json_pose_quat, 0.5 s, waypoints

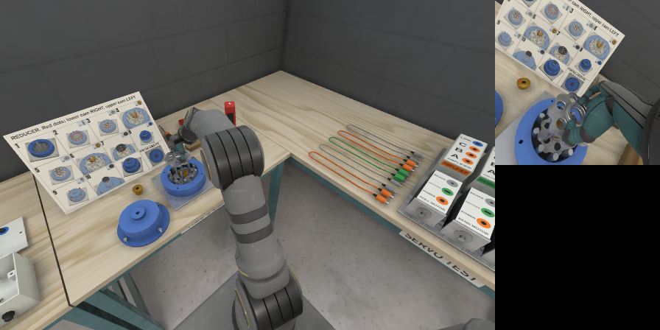R 590 -85 138, 0 24 -97, 100 -5 -1, 21, tips 13 16 91, 14 61 91, 5 38 53. Base. Camera 1 104 669, 52 -47 -71, -67 -75 0
{"arm": {"position": [0.590, -0.085, 0.138], "rotation": [0.087, -0.719, -0.684, -0.086], "gripper": 0.021, "thumb": [0.013, 0.016, 0.091], "index": [0.014, 0.061, 0.091], "middle": [0.005, 0.038, 0.053]}, "base": [0.000, 0.000, 0.000]}

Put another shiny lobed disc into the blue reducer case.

{"arm": {"position": [0.590, -0.084, 0.083], "rotation": [0.083, -0.721, -0.681, -0.094], "gripper": 0.006, "thumb": [0.014, 0.029, 0.087], "index": [0.016, 0.048, 0.086]}, "base": [-0.001, 0.000, 0.000]}
